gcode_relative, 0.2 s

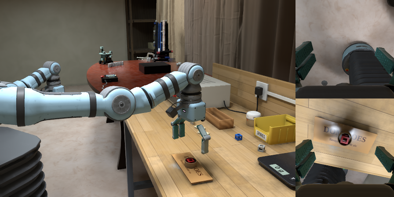R 481 -509 844, 2 -1 -100, -50 -87 0, 120. L 552 212 806, 0 0 -100, 0 -100 0, 120. Camera -227 -792 1211, 82 51 -27, 52 -85 -3

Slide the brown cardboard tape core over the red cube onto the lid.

T1 G91 G1 X-2.0 Y0.8 Z17.2
